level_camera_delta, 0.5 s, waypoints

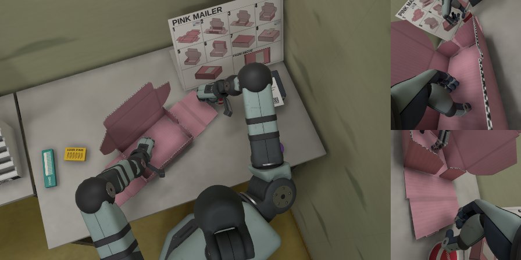R 43 1309 569, 5 100 8, -97 3 23, 4, tips 13 15 91, 16 26 70, 5 36 63, -9 33 56. L -162 1328 370, 0 100 1, -14 1 -99, 45, tips 12 -11 104, 17 -68 105, 3 -68 105, -10 -69 102. Base. Camera 2143, 0 95 33, 100 0 0

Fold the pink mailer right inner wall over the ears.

R515501491494485513499t500500500i500500500m500500500r500500500 L500513498500501500485t497492500i500500500m501501500r500500500 B500500500
